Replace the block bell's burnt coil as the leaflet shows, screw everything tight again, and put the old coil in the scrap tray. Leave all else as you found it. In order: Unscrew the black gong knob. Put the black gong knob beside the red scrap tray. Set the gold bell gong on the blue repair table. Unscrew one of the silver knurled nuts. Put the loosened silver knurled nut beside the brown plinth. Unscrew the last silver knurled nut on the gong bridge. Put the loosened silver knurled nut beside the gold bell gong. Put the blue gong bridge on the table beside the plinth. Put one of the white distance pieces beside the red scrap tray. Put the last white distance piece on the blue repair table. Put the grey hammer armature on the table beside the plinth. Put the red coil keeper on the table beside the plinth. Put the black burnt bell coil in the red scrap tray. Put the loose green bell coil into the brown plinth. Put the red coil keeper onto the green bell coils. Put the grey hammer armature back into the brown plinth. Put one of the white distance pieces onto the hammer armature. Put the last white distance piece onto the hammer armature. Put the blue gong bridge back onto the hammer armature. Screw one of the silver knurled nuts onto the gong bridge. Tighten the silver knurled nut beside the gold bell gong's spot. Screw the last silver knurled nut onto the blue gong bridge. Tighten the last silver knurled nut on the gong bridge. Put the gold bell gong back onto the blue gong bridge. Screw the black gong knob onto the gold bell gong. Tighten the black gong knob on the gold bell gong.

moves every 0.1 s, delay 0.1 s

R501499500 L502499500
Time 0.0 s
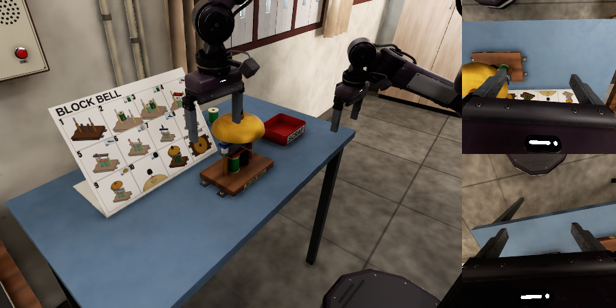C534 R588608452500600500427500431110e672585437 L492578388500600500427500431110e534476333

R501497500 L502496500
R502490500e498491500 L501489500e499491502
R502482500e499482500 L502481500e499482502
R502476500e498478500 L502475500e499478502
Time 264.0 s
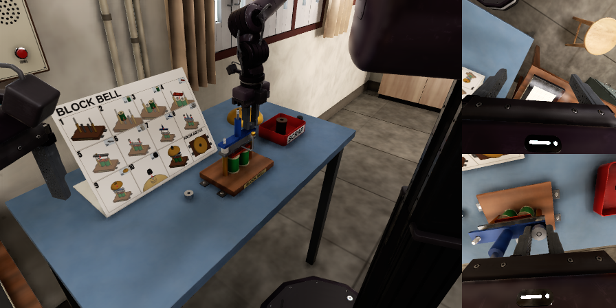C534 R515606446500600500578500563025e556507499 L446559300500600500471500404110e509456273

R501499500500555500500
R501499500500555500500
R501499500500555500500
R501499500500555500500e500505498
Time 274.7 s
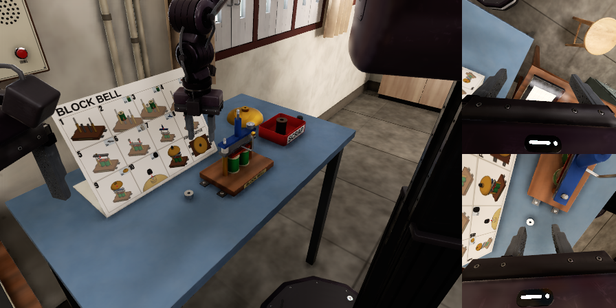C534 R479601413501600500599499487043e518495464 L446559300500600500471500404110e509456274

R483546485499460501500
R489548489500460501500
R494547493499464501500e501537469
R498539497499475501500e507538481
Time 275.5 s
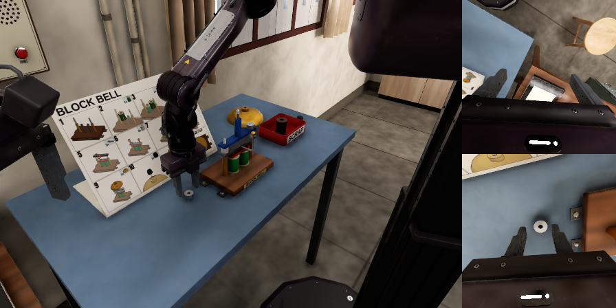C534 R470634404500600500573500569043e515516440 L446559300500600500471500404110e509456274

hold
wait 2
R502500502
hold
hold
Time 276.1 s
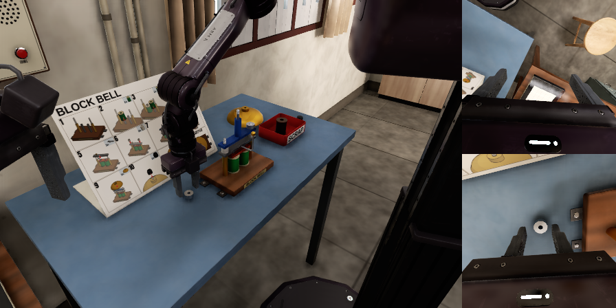C534 R470634404500600500573500568043e515516440 L446559300500600500471500404110e509456274

hold
R502506502e503510495
R503512503e506516494
R504511503e504514493
R502507502e503509493
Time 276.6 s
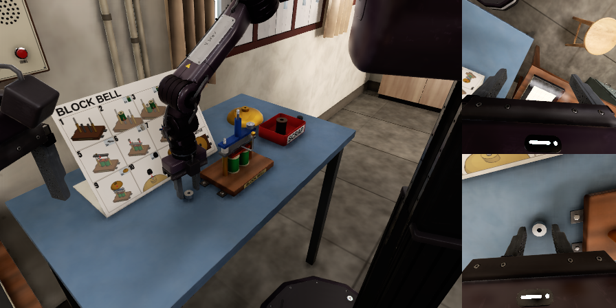C534 R471637405500600500573500568043e516519440 L446559300500600500471500404110e509456274

hold
R502500500
hold
R502499501500500500472
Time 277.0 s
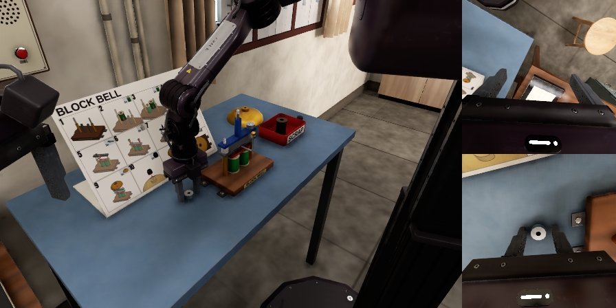C534 R471640405500600500573500568043e517521439 L446559300500600500471500404110e509456274

hold
hold
hold
hold
hold
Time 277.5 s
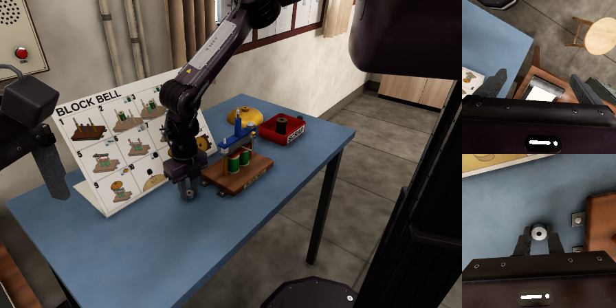C534 R471640405500600500573500568025e517521439 L446559300500600500471500404110e509456274

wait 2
R501496501
R501490501
R501487501
R502487501
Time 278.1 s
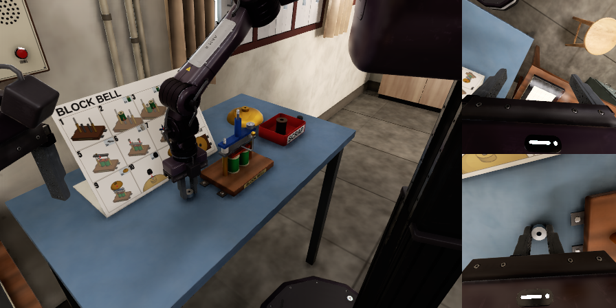C534 R471638405500600500573500568025e516520440 L446559300500600500471500404110e509456274

R502490501
hold
hold
hold
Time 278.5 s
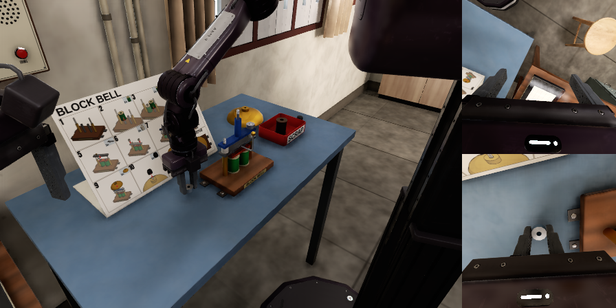C534 R471634405500600500573500568025e516517442 L446559300500600500471500404110e509456274

hold
R503485501500480500500
R505471502500460500500
R507466505500452500500
R510468507500449500500e495468513
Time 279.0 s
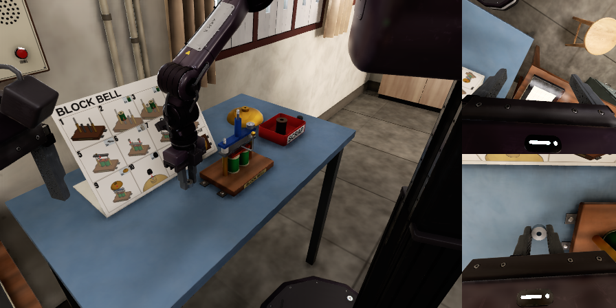C534 R471628406500600500550500587025e514511445 L446559300500600500471500404110e509456274

R512469509500448500500e499473517
R515470509500448499500e501471515
R517472512500448499500e503475517
R519473513500447499500e504473517
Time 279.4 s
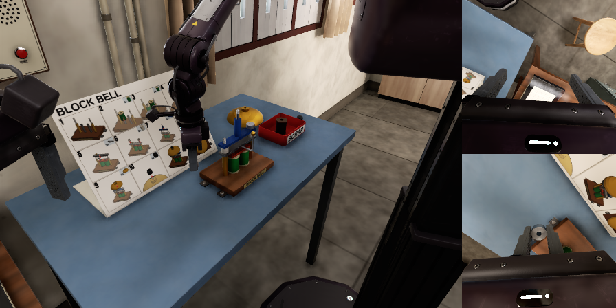C534 R476615409500600500473500596025e513496453 L446559300500600500471500404110e509456274

R521475515500448500500e507476519
R524477516500448500500e510481523
R525478517500447499500e511481521
R525479518500448499500e513483522
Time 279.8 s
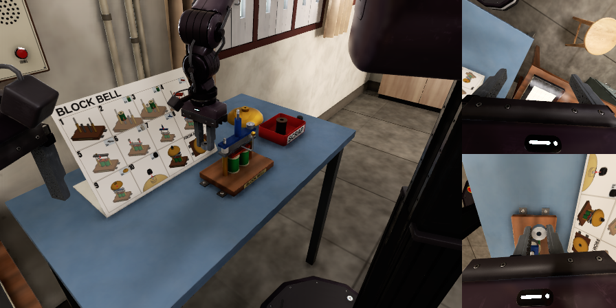C534 R485604415499600500412499548025e517485463 L446559300500600500471500404110e509456274

R523482517500451500500e514488522
R519487515500455500500e512493518
R514496510500463499500e506497509
R508504506500471499500e500496499
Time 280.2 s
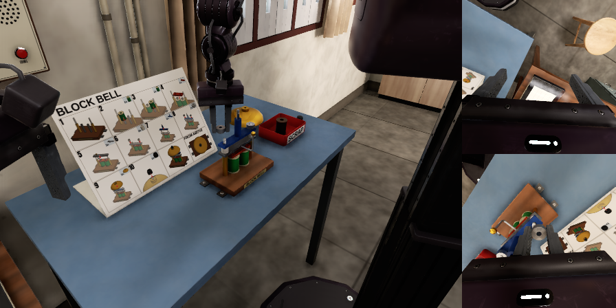C534 R494596422500600500403500475025e523479473 L446559300500600500471500404110e509456274

R505511503500479500500e497503496
R503514501500487500500e497512499
R502510501500494500500e498511500
hold
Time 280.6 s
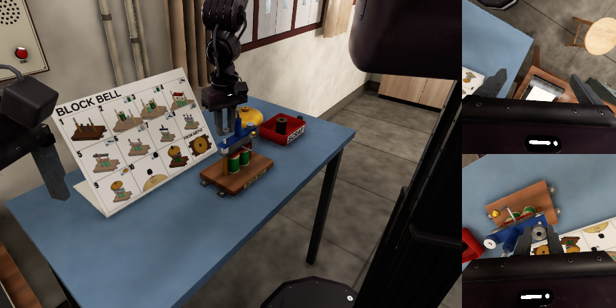C534 R496600424500600500417501445025e523481473 L446559300500600500471500404110e509456274

hold
hold
hold
hold
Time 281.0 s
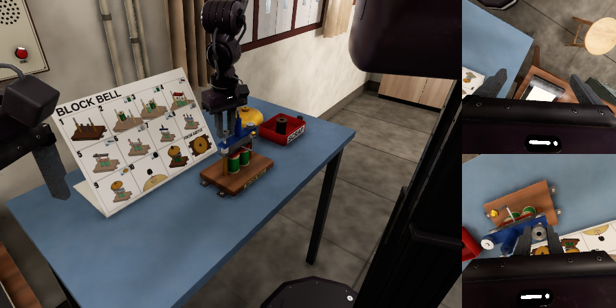C534 R496601424500600500417500444025e523481473 L446559300500600500471500404110e509456274

hold
R501500500
hold
hold
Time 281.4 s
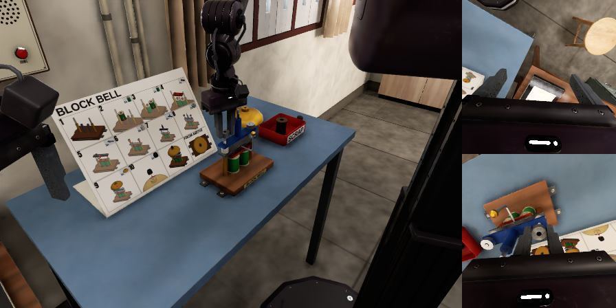C534 R496601424500600500417500444025e523482473 L446559300500600500471500404110e509456274

hold
R501500500
R501502500
R501504500
R501504501
R501504501
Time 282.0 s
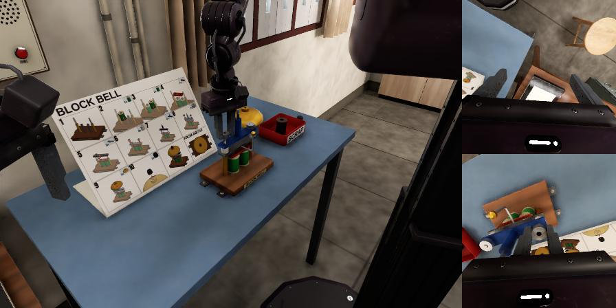C534 R496602423500600500417500444025e522482472 L446559300500600500471500404110e509456274

R502504500
R502502500
hold
R501499501500499500500
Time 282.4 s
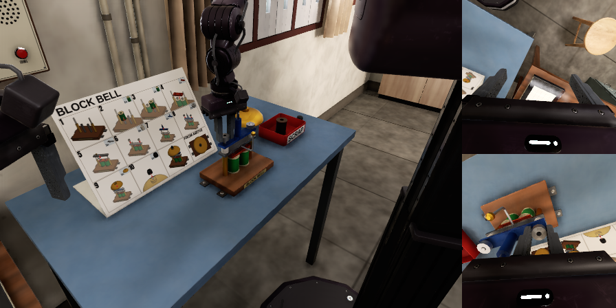C534 R496604423500600500417500444025e522484472 L446559300500600500471500404110e509456274

hold
hold
R501502500
R501505500500504500500
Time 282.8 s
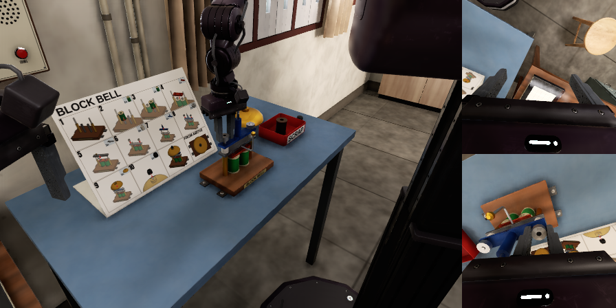C534 R496604423500600500418500443025e522483472 L446559300500600500471500404110e509456274

R501504500500523500500e505520510
R501501500500544501500
R501500500499553501500
R501500500499555501500
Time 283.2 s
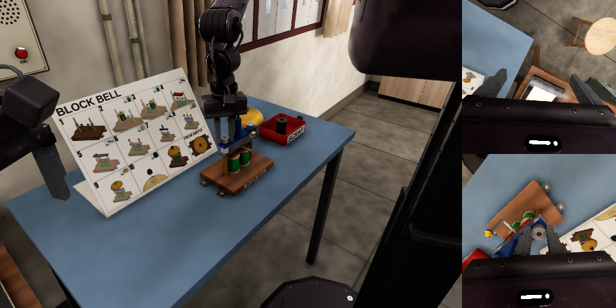C534 R496605423500600500401501484024e523490475 L446559300500600500471500404110e509456274

R501500500500555501500
R502500500500554500500
R502500500500554500500
R502500500500555501500
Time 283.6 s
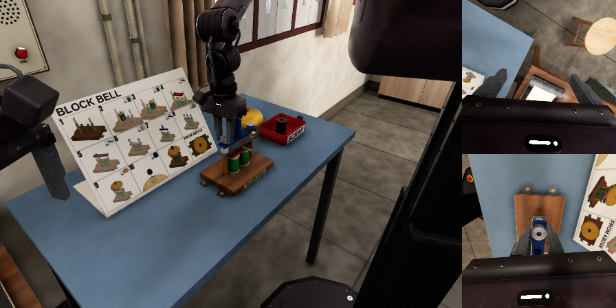C534 R496605423500600500422500562024e526497478 L446559300500600500471500404110e510456273

R502500500500555501500
R502500500500555500500e502508500
R502500500500554500500
R502500500500554500500
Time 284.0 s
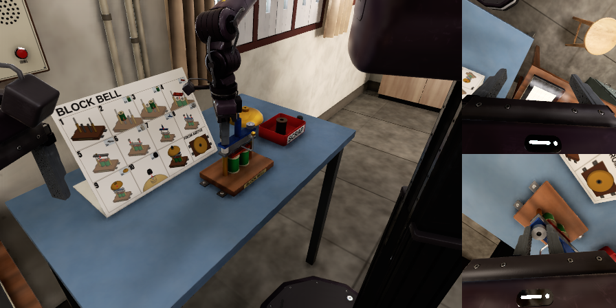C534 R496605424500600500494500600024e529502480 L446559300500600500471500404110e509456273

R502500500500555500500e504512501
R502500499500555500500
R502500499500555500500
R502500499500555500500
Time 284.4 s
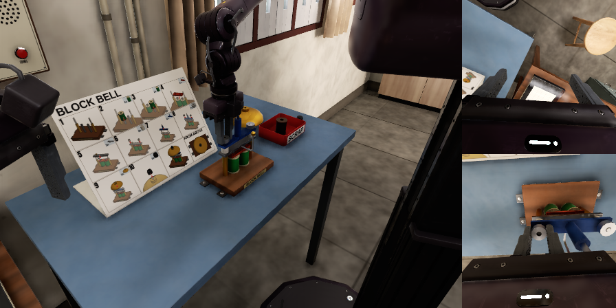C534 R496605424500600500570500571024e531507481 L446559300500600500471500404110e509456274

R502500499500554500500e501506499
R502500499500554500500e499501499
R502500499500554500500e498498499
R502500499500554500500
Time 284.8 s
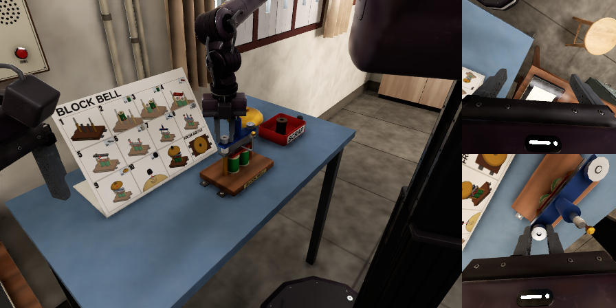C534 R496606424500600500600500496024e533510482 L446559300500600500471500404110e509456274

R501500499500555500500e499500499
R501500499499555500500e499499499
R501500499500555501500e499500499
R501500499500555501500e499501499
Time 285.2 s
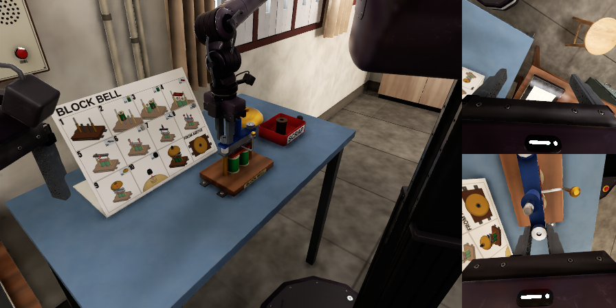C534 R496606424500600500564500424024e533510482 L446559300500600500471500404110e509456274

R501500499499554500500
R501500499499551500514
R501500499500537501511e502506499
R501500499500520501500
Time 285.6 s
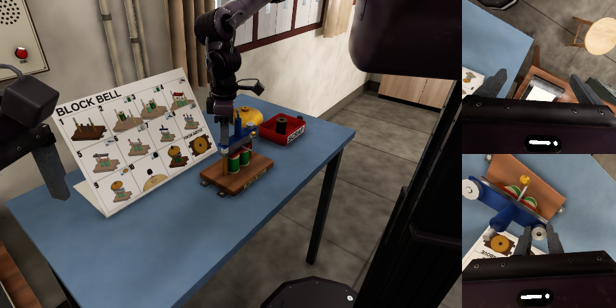C534 R496606424500600500492500400024e534513482 L446559300500600500471500404110e509456274

R501500499499508500500
hold
R501499501
hold
